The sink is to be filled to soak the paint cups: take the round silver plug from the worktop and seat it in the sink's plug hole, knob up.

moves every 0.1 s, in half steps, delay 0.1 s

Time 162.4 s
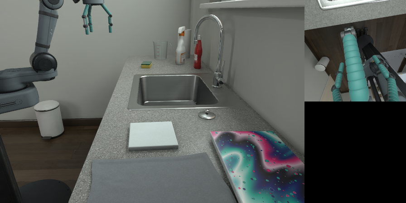C524 R426528544500600500559500419128e387488516

hold
B504497500
B514490500
B527482500
B538475500
B542471500
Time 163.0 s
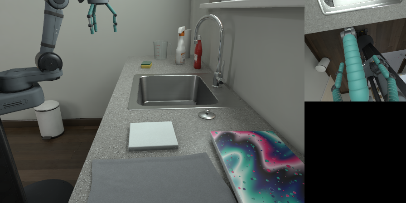C524 R435528544501600500559500419128e394488516

B540472500
B533478500
B521486500
B507495499
B499501493
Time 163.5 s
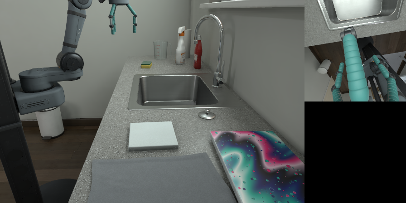C524 R458529545499600500559500419128e417488517

B498501483
B499500471
B500500460
B501500450
B501500441
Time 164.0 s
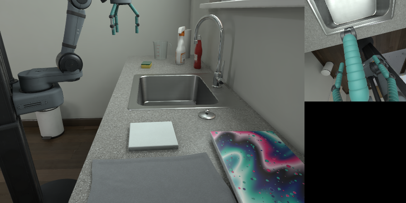C524 R463528534500600500550500413128e420488511

B500500435
B500500429
B500500425
B500500424
B500500425
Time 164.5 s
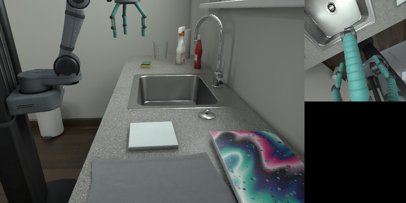C524 R473528499500600500523500403128e426488488

B500500426
B500500431
B500500436
B500500444
B500500451
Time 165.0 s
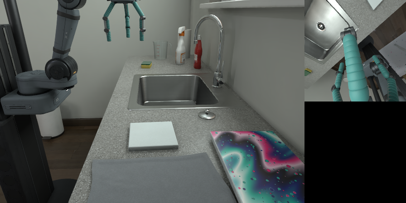C524 R474528469500600500499500400128e425488472

B500500461
B500500472
B500500484
hold
hold
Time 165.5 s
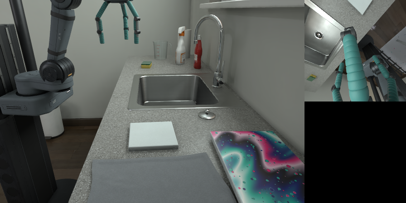C524 R471528455500600500488500401128e423488462

B500500500
hold
Re494492499
R500502500e487482500
Re483476501
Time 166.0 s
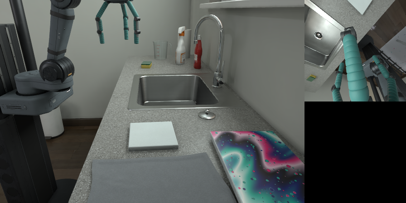C524 R471528456500600500488500401128e423488462

Re483472501
Re481466502
Re480462503
Re480458503
Re481456502
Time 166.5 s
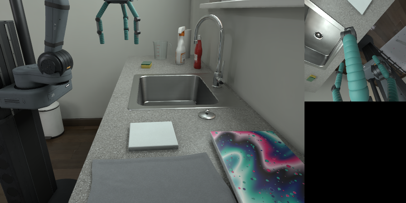C524 R471529456500600500488500401128e419479463

Re481456502
Re484456502
Re487456503
Re488458501
Re491458502
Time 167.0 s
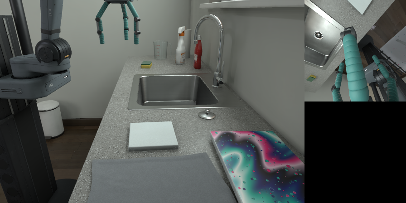C524 R471529456500600500488500401128e415467463

Re493460500
Re494464502
Re496468501
R500498500e497474500
Re497480500
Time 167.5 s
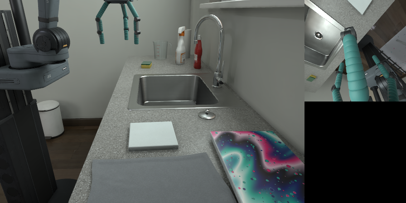C524 R471529456500600500488500401128e413457464

R500498500
Re498490501
hold
hold
hold
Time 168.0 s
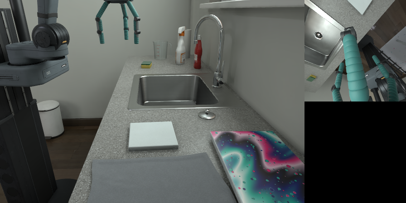C524 R471529456500600500488500401128e413453464

hold
R504500499500500500493
R509500498500498500486
R515504496500498497500
R522508496500496497486
R529510495498494497500
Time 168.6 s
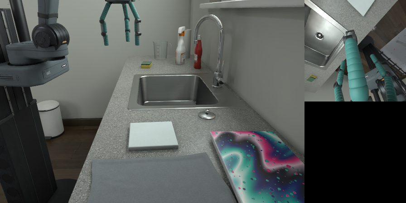C524 R474529455501600500489500401112e414453463

R538512494496494495492
R544516494498494494500
R550518492498492494490
R553520490498490494500
R558522490497490492490
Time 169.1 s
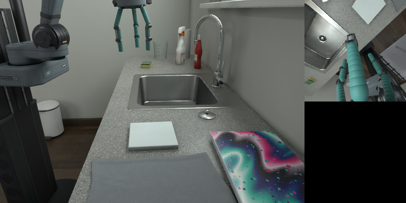C524 R486533453505600498496498400095e423455463

R564524488495490491500
R567526486497488490490
R570532486498486491500
R573536487495488491489
R577538489495488491500
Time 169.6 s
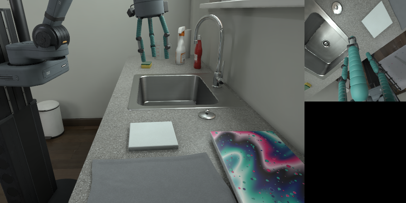C524 R504541450511599496507496400080e436461461

R578538490497488490489
R576542487497488490500
R572544485496488488490
R570546486497488490500
R567546489497488490490
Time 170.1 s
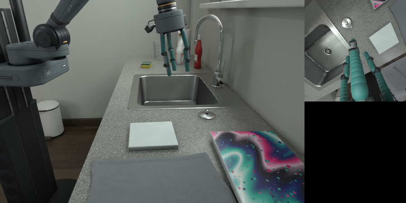C524 R524553446519598495518491402060e451471459

R563548490495488491500
R558548490495490491490
R554548491498492491500
R548546491500492493490
R540544489498492494500
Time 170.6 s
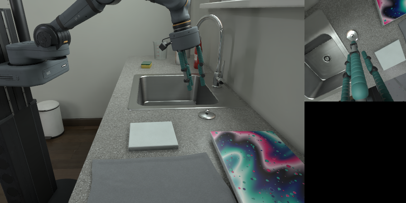C524 R540567443525597495526488404046e463485457

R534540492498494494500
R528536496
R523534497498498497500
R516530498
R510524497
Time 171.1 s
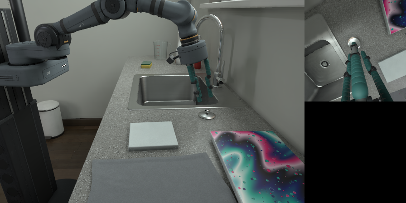C524 R548578442528596494530485406040e469498456

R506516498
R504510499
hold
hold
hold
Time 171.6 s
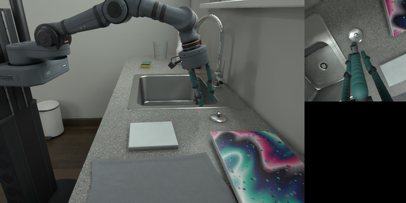C524 R549581441529596494530485406040e470501456

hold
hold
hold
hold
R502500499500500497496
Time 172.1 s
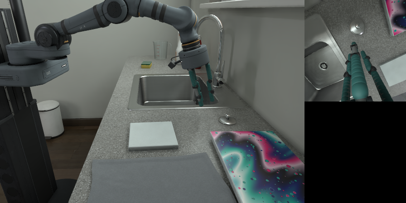C524 R549581441529596494530485406040e470501456

R506500498500500497492
R512500496499500496500
R521500494498500491494
R525500490497502487500
R530500487496502485494
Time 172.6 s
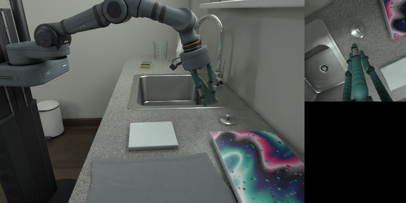C524 R552581440534594493529483406027e470501456

R533502484497502482500
R535504483497502482495
R537504479497502482500
R539504478495502481495
R537504476495502481500
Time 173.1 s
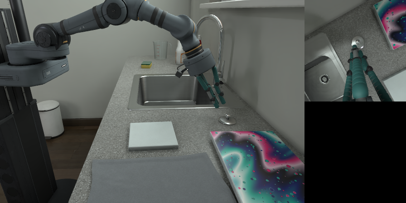C524 R562582435548587489523475406018e470502454

R534504479497500482500
R533506480497500482500
R529506482496502485500
R525506486497502490500
R521504491498500491500
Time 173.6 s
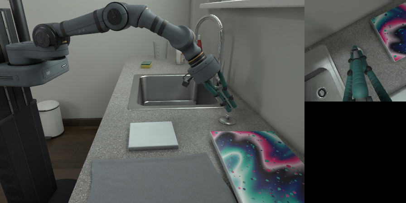C524 R570583430560579485518469407014e471506452

R515504496
R508502497500500497500
R504502499
hold
hold
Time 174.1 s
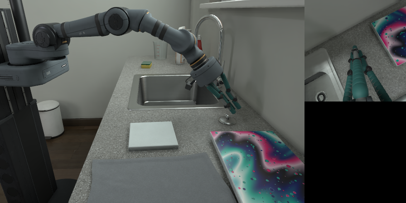C524 R573584429562577485517468407014e472510451

hold
R502504499
R504510499
R506516501
R506522501
R504520499
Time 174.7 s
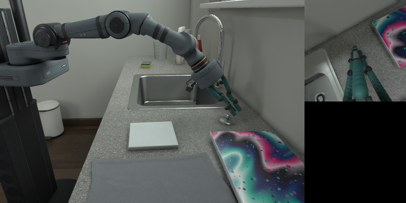C524 R574587429562577485517468407014e472513452

R502518499
R500510500
R496506501500500503500
R490502503501500504500
R488502504501500504500
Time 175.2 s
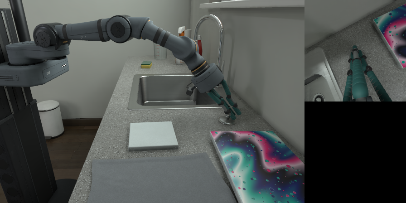C524 R574590429562577485517468407014e473516452

R485502504502500506500
R481502505502500509500
R478502504502500509500
R475500504503500510500
R474500505504500512500
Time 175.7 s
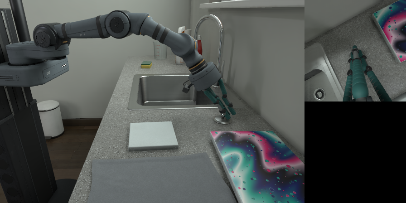C524 R569590430556581486519471406014e472512452

R474500505503500510500
R472502506503500513500
R472502509503500513500
R473502508503500513500
R470500508503500513500
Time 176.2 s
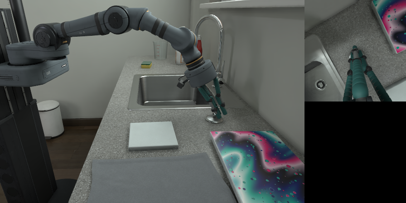C524 R561591432545588489523477405014e472509452

R471500505503500513500
R472500506503500513500
R473500508504500512500
R475500507503500510500
R475502504503502510500
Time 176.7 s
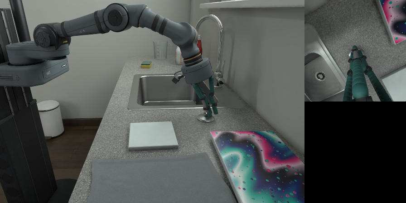C524 R554590434536593492525482405014e471507452

R478502504503500510500
R482502503502500509500
R485504504500500507500
R485504504500500507500
R488502504502500506510
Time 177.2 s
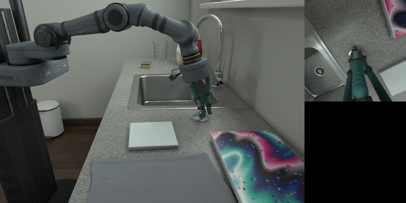C524 R549591435529596493526485405014e471507452

R491500502501500504500
R496500501500500503522
R496500501
R496502501501500502500
R492500503502500503500
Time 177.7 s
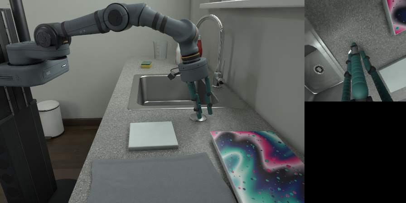C524 R547591435526596494526487404037e471507452

R490500503501500504500
R488500504499500506500
R486502505502500506500
R487502503502500506500
R487500500502500506500
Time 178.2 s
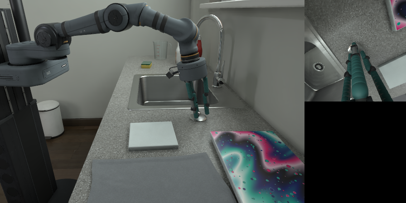C524 R544591436521598495527489404037e472507453

R493500500501500504500
R496500501
hold
hold
hold
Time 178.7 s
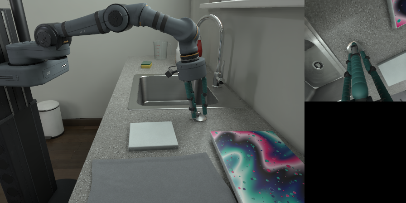C524 R542591436519598495527490404037e472507452

R500502500500500500492
R501504502500500500463
hold
hold
hold
hold
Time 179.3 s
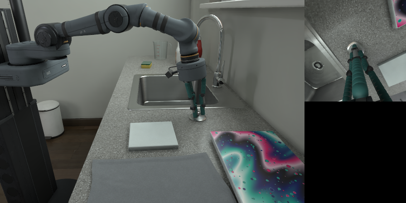C524 R542592437519598495527490404020e472508453

hold
hold
hold
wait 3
R501496502
R501492502
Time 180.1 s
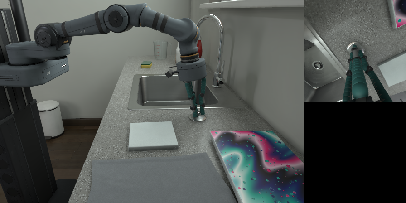C524 R542592437519598495527490404020e472508453

R500486503
R498480504
R498476507
R499472511
R497470515501498502500
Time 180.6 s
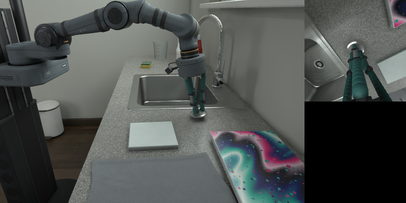C524 R542587438519598495527490404019e471505453

R494470522501496502500
R495470526498496501500
R494470535498496501500
R495472542500494500500
R494476548500492500500
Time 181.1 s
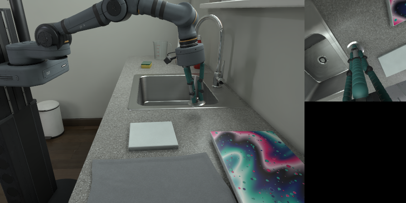C524 R541579444519598496530490405019e470498457

R495478552500492500500
R496482556500492500500
R494486560501492502500
R492488565501492502500
R493490566500490500500
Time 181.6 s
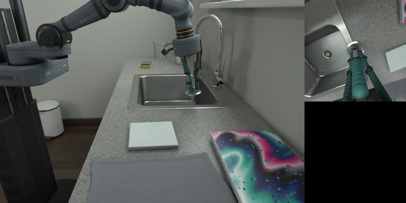C524 R540573459519598497537490408019e468491465

R494494570500490500500
R494498570500490500500
R492506575501490502500
R492510575500490500500
R492512575500488500500
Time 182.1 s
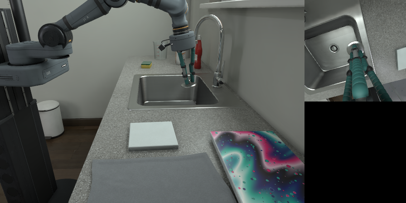C524 R538573480519598499546491412019e466487478

R491514573500488500500
R491522570500488500500
R491528570502490499500
R493536566502490499500
R493540563500490500500
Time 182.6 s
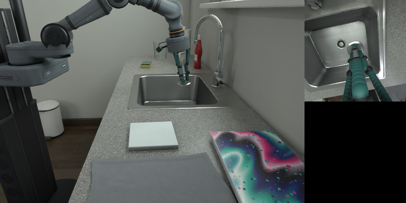C524 R536578499519598501555490417019e466488487

R494544558500490500500
R496548554500490500500
R495550546500490500500
R496552541502492499500
R497556535502492499500
